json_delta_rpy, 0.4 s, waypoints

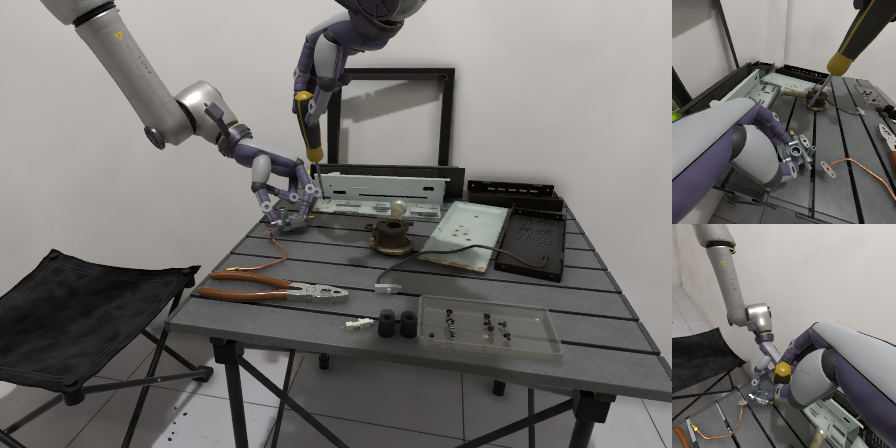R 577 -19 209, -16 33 -93, 48 85 22, 19, tips 13 33 136, 24 68 138, 5 69 138, -11 28 71. L 602 62 23, -30 -55 -78, -88 48 0, 30, tips 17 -29 136, 24 -73 137, 5 -78 137, -11 -28 70. Camera 145 -487 320, 66 63 -40, 69 -72 -1

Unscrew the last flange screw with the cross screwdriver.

{"right": {"position": {"x": 11.5, "y": 9.6, "z": 11.7}, "rotation": {"roll": 1.2, "pitch": 13.1, "yaw": -12.2}, "grip": 0.03, "thumb": {"thumb_x": 2.7, "thumb_y": 25.0, "thumb_z": -8.6}, "index": {"index_x": -0.9, "index_y": -12.0, "index_z": -3.8}, "middle": {"middle_x": 0.0, "middle_y": -13.8, "middle_z": -6.0}, "ring": {"ring_x": 0.1, "ring_y": 0.4, "ring_z": 0.4}}, "left": {"position": {"x": -2.0, "y": -1.0, "z": -4.8}, "rotation": {"roll": 0.1, "pitch": 0.1, "yaw": -0.1}, "grip": 0.14, "thumb": {"thumb_x": -3.0, "thumb_y": -20.0, "thumb_z": -6.0}, "index": {"index_x": 1.0, "index_y": 4.0, "index_z": -1.0}, "middle": {"middle_x": -1.0, "middle_y": 16.0, "middle_z": -6.0}, "ring": {"ring_x": 0.1, "ring_y": -0.5, "ring_z": 0.1}}}
